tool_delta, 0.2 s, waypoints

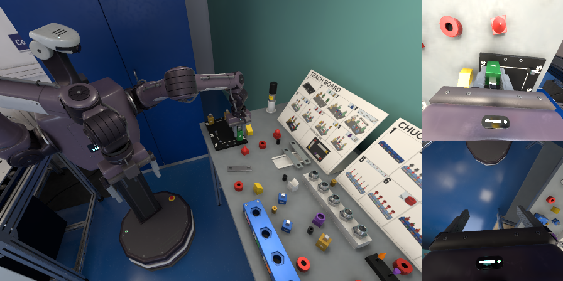R -259 449 343, 0 100 0, 76 0 64, 110. L 69 654 775, -1 100 1, -97 0 -25, 28. Base. Camera 707, -7 66 75, 99 11 0

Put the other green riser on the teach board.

R500500500 L498501501500500500518 B500500500
